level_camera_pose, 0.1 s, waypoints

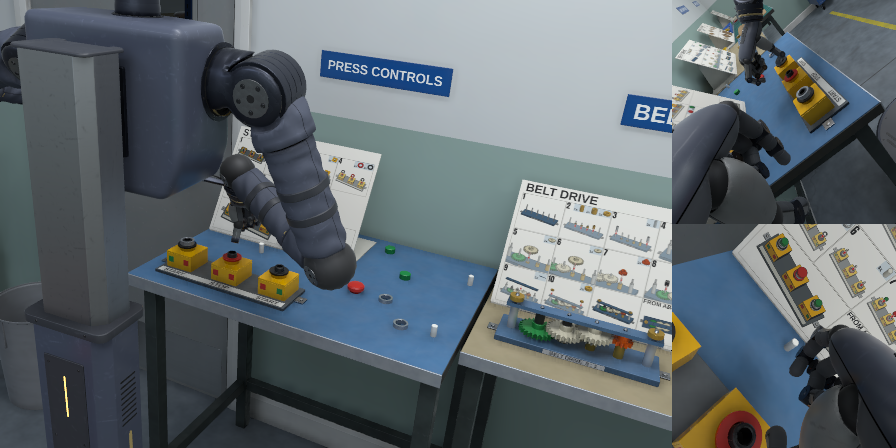R -174 604 1353, 0 100 0, 10 0 100, 30, tips 16 16 107, 16 78 107, 7 44 74, -10 40 66, -21 39 59. L -525 529 1529, 22 97 -13, -83 26 49, 19, tips 15 -23 125, 15 -70 125, 6 -43 74, -10 -41 66, -22 -39 59. Camera 700, 3 38 93, 100 -8 0
R456651588500600500510500600030t500500500i500500500m500500500r500500500l500500500 L369632632522597487417526549019t500500500i500500500m500500500r500500500l500500500

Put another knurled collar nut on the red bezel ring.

R468651586500600500509500600030t499500500m500500499r500500499l500500499 L369632632522597486417526549019i500501500m500500499r500500499l500500499
